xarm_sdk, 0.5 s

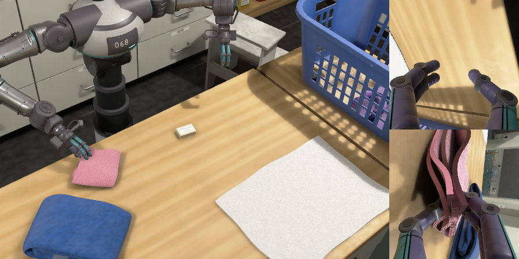R 362 -284 36, 88 27 -38, 36 11 93, 6, tips 0 -12 96, 8 6 98, -8 5 98. L 349 220 140, 42 -25 -87, -76 43 -49, 29, tips 0 20 96, 8 -20 97, -8 -19 97. Camera 1234 -649 1076, -53 46 -71, 61 79 5
right.set_servo_cartesian([362.1, -283.7, 36.4, 112.3, -0.1, 107.0])
right.set_gripper_position(66)
right.move_thumb(0.0, -12.5, 96.2)
right.move_index(7.6, 5.8, 97.5)
right.move_middle(-7.6, 4.9, 98.3)
left.set_servo_cartesian([349.1, 220.3, 139.5, -150.6, -0.3, -120.1])
left.set_gripper_position(293)
left.move_thumb(0.0, 20.4, 96.2)
left.move_index(7.6, -19.7, 96.7)
left.move_middle(-7.6, -19.5, 96.6)

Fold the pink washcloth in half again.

right.set_servo_cartesian([356.5, -283.8, 32.2, 114.1, -0.2, 107.0])
right.set_gripper_position(0)
right.move_thumb(0.0, 8.8, 85.3)
right.move_index(7.6, -11.9, 87.9)
right.move_middle(-7.6, -14.2, 87.5)
left.set_gripper_position(292)
left.move_thumb(0.0, 20.2, 96.1)
left.move_index(7.6, -19.8, 96.7)
left.move_middle(-7.6, -19.4, 96.7)
